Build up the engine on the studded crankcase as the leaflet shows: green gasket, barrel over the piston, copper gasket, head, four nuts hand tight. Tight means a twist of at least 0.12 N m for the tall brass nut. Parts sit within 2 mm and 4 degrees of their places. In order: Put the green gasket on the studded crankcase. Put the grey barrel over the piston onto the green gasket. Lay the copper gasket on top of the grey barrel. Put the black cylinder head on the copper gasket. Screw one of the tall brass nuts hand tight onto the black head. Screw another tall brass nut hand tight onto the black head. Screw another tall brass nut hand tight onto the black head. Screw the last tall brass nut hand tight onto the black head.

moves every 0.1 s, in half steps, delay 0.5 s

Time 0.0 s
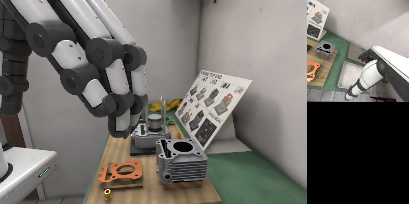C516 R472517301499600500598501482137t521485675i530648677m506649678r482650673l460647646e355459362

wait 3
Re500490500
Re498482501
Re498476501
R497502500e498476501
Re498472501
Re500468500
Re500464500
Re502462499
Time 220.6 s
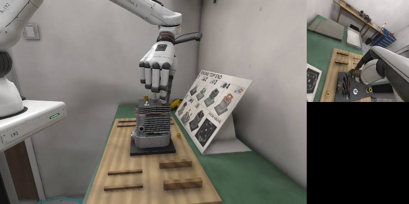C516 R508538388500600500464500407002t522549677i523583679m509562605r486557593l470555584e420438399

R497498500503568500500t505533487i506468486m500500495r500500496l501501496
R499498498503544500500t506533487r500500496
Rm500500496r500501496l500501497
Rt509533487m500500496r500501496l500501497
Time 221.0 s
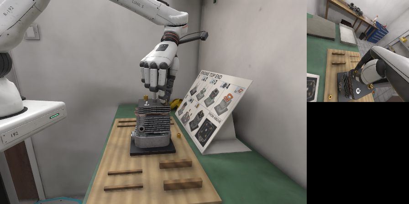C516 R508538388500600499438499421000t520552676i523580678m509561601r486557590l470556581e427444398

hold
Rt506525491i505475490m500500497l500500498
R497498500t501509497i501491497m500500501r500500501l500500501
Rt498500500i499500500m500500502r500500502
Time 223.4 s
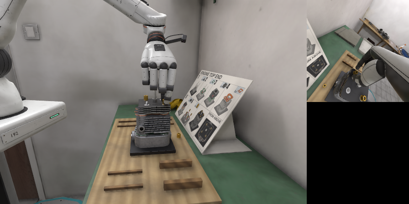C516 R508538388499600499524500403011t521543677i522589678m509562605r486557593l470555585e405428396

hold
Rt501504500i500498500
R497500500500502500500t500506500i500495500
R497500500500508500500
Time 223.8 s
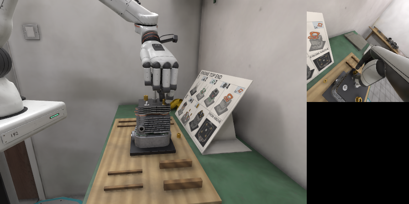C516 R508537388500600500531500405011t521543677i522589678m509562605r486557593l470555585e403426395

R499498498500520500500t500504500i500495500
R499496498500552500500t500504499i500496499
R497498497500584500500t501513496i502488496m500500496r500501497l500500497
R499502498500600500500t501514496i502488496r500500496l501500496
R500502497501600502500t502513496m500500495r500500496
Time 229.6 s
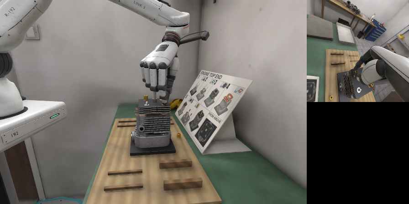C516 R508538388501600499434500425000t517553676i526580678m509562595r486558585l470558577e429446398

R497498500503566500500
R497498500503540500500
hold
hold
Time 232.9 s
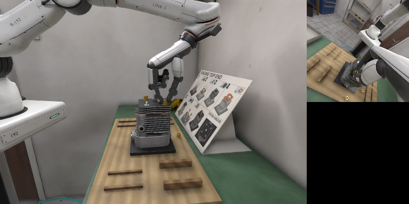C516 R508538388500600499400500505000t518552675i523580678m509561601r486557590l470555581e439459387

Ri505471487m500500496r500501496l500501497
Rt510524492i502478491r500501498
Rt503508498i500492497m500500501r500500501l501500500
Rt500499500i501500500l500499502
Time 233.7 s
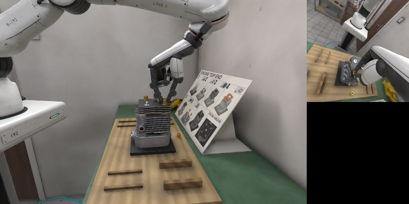C516 R507538388499600500404499529000t515551676i523579678m509562592r486558581l470558574e439458385

Rt504495500i498507499m500500506r500498504l500500502
Rt505496501i498507500m500500507r500497504
Rt504499501i498503500m500500507r500498504l500499502
Rt503500500m500499504r500500503l500500502
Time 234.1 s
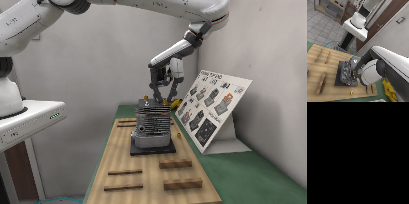C516 R508538389499600500404499530002t515549676i525582678m509562594r486558583l469557576e439458385

Rt502500500m500500503r500500503l500500502
Rm500500503l501500502
Rr500501502l501500502
Rr500501502l500500502
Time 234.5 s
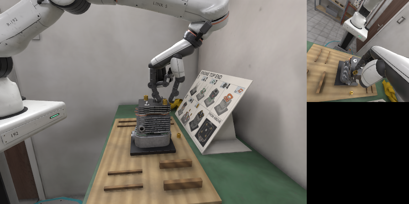C516 R508538389499600500404500529011t519544676i523589678m509562600r486555587l469557578e439458385

R497498497502496499500t500497500i499503500l500500502
R496488498500480497500r500501502l500500502
R496476498499458496500
R496464501499434496500i500501500l501499502
R494458500499418496500
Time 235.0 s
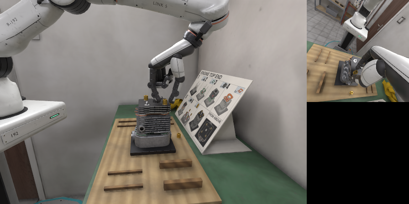C516 R508538389500600500404500529011t521544676i522590678m509561605r486555591l470557580e439458385

R493456501497412497500
R490458501497408500500
R488462502496406501500
R485468504493408504500
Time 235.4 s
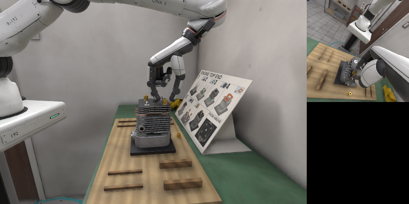C516 R508534388502600501400502507015t521541676i521592678m509562606r486557593l469557583e437455388

R482474507490410506500
R479480510487410506500
R475482511484410503500
R472484513483408501500
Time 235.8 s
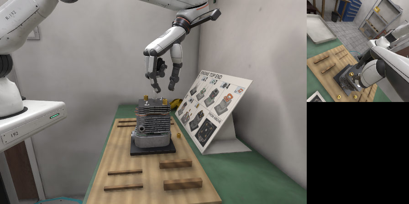C516 R507527389504600503413505451015t521541676i522592678m509562606r486557594l470556584e429446394

R470486515483410499500
R469488513483408496500
R468488511484410493500
R467488510484410490500
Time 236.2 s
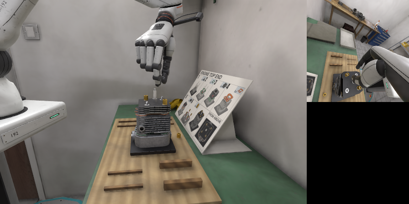C516 R503521390499600497473497404015t521541676i522592678m509562606r486557594l470556584e409430398

R467490510488414489500
R467490507492420488500
R470492505495428488500
R474492503497434487500
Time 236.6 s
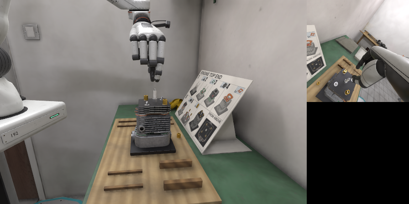C516 R499519392504599487531486406015t521541676i522592678m509562606r486557594l470556584e391421396

R477494504498440488500
R480494501501452492500
R484496500502466493500
R492498499502484496500
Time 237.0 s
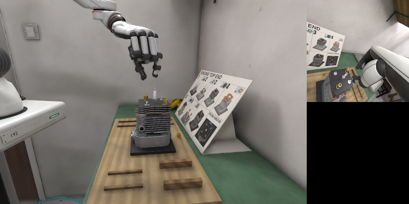C516 R493516394522596485583473451015t521541676i522592678m509562606r486557594l470556584e359416383

hold
hold
hold
hold
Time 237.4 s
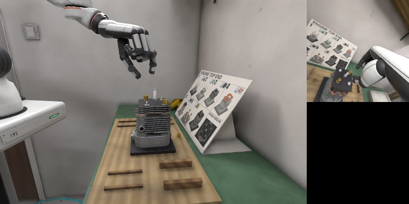C516 R490515396532594493593467486015t521541676i522592678m509562606r486557594l470556584e348418382

hold
hold
R502500499500498500500
hold
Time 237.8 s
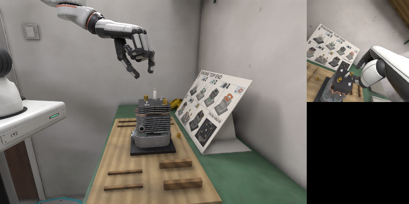C516 R489515396534594496594465492015t521541676i522592678m509562606r486557594l470556584e345418382

hold
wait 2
R500500500500498500500
R502500499500494500500
R503502497501488502500
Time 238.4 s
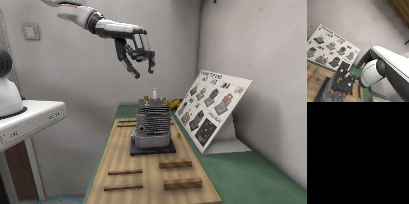C516 R489515396534594496594466493015t521541676i522592678m509562606r486557594l470556584e346418382

R503502497500482503500
R503502497500478503500
R502500499501476502500
R497498497502476499500
R496496495502478499500
R496496495502480499500
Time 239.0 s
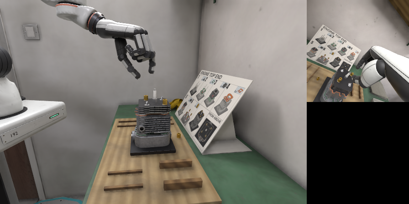C516 R490516396534594498594466498015t521541676i522592678m509562606r486557594l470556584e346418383

R496496495502484499500
R496498495502488499500
R496498495500492500500
hold
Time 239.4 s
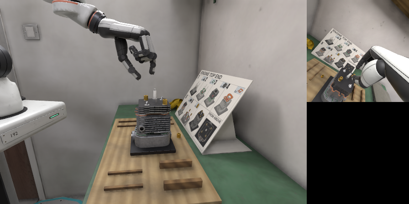C516 R490516396533594505593467516015t521541676i522592678m509562606r486557594l470556584e348417385

hold
hold
R500482500501494502500
R507470502500486503500
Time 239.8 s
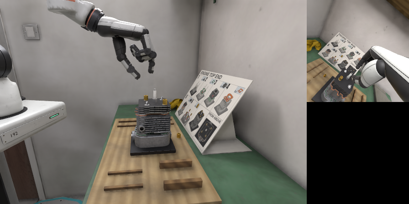C516 R489515396533594509590466526015t521541676i522592678m509562606r486557594l470556584e350417386

R535488507496476508500
R564518517495466512500
R583540521495462512500
R586546524495464510500
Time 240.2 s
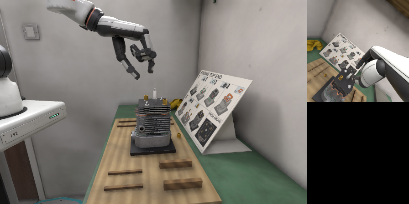C516 R489515396532594509590466528015t521541676i522592678m509562606r486557594l470556584e350417387

R582548525495464510500
R583550527494462508500
R579560525492462506500
R565576521492460506500
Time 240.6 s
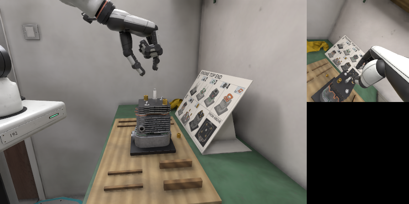C516 R498515398524596512584474547015t521541676i522592678m509562606r486557594l470556584e370416384

R547592515492460506500
R526606509493462504500
R508608506491466502500
R500608503491466502500
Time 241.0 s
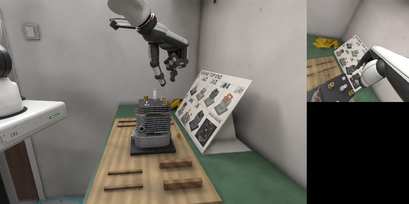C516 R514525403513599511572483567015t521541676i522592678m509562606r486557594l470556584e393422381

R500600503491470502500
R500582500493476501500
R498556501494482500500
R497526500
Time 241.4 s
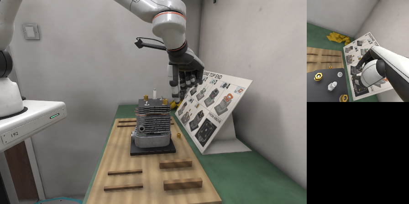C516 R524545407503600507549492587015t521541676i522592678m509562606r486557594l470556584e419436380

hold
R499496498
hold
R497506500
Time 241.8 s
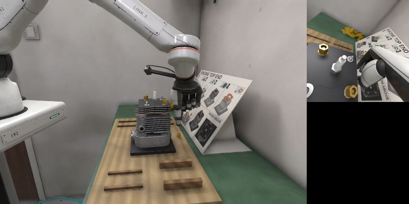C516 R525566407500600501529499596015t521541676i522592678m509562606r486557594l470556584e432449380

R497520500
R497534500
R500534500
R499528498
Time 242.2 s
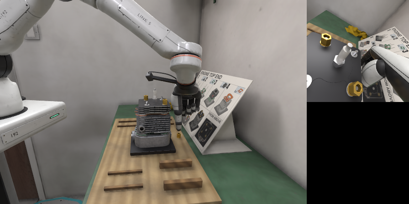C516 R525570407500600499525501597015t521541676i522592678m509562606r486557594l470556584e434451380

R499522498
R499516498
hold
R497500500
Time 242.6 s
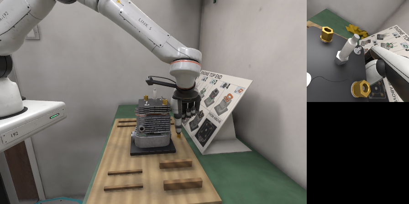C516 R525574407500600499525501597015t521541676i522592678m509562606r486557594l470556584e435453380

hold
hold
hold
hold
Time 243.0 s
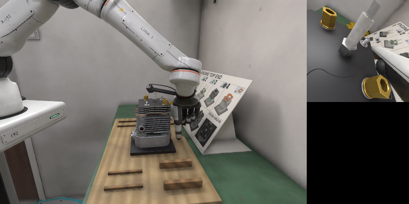C516 R525580407500600499525501597015t521541676i522592678m509562606r486557594l470556584e437456380

R497496500
hold
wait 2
R499498498t500504500i500496500
Rt500505500
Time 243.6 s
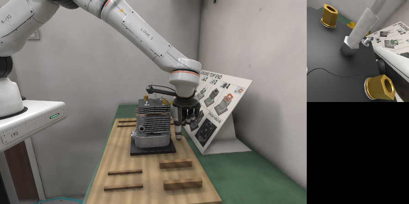C516 R525580407500600499525501597015t521541676i522592678m509562606r486557594l470556584e437456380

Ri500496500
Rt500504500i500495500
Rt500504500i500495500
Ri500495500
Rt500504500i501495500
Rt500504500i501495500
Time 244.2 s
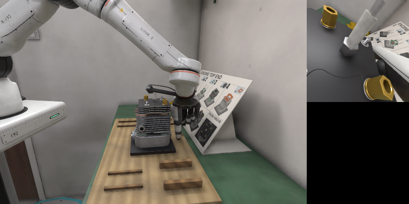C516 R525580407500600499525501597009t521544676i522589678m509561606r486557594l470556584e437456380

Rt500501500i500499500
Rt500504498i500495498m500500499r500500499
Rt501510497i502490496m500500496r500500496l500500497
Rt502515495i503485494m500499495l501500496
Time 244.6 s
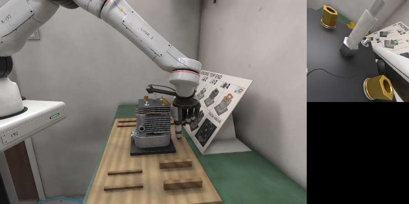C516 R525580407500600499525501597003t521549676i522583678m509561606r486557594l470556584e437456380

Rm500500495r500500496
Ri502487496m500500495r500500496l501501496
R497490500m500500495r500500496
R497472500m500500496r500501496l500501497
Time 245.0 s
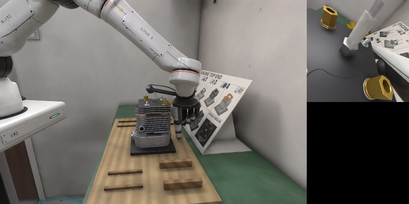C516 R525580407500600499525501597001t521550676i523581678m509561605r486557593l470556584e437456380

R499454498m500500496r499501496l500501497
R499448498m500500496r499501496l500501497
R499458498
R496478498m500501496r500501497l500501497
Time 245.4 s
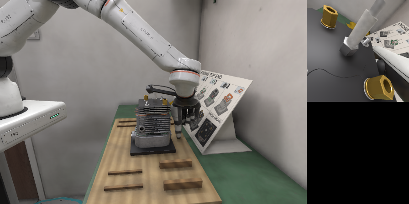C516 R525580407500600499525501597000t522551676i523581678m509562599r486557588l470556579e437455380

hold
hold
R499498498m500502498r499502499l500501499
R500488500502494499500
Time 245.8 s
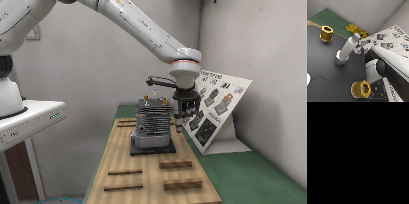C516 R525572407501600499525501597000t522551676i523581678m509562594r486557584l470558576e434452380

R500468500502484499500
R499442498500472500500r500502499
R497418497498460501500
R497404500500452503500
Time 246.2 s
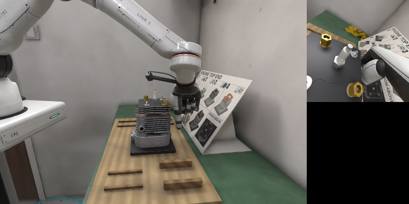C516 R525570407500600499525501597000t522551676i523581678m509563590r486558581l469559573e433451380

R496398498501448502500
R489398493501444502500
R470406483500440503500
R453418472498434504500
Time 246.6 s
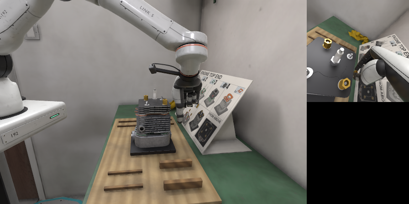C516 R525558407501600499505500600000t522551676i523581678m509565589r486561580l469560572e434451380

R437430459498434504500
R425442451498434504500
R419450451498436504500
R416454453498434504500
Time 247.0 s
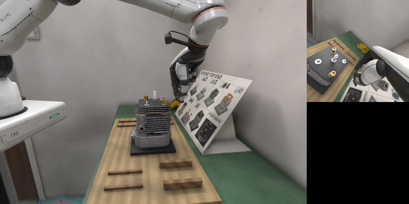C516 R522537406502600500464500593000t522551676i523581678m509565589r486561579l469560572e436454381

R416462453500430506500
R427486460498428507500
R451532473497434505500
R473564486497444505500
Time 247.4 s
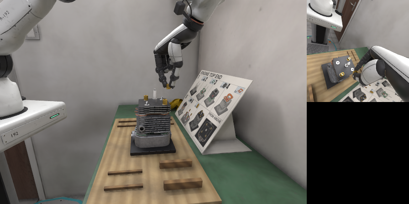C516 R510525398503600500428502569000t522551676i523581678m509565589r486561579l469560572e434451382

R488568495497458505500
R493552498497470503500
R494524500
Rt503513496
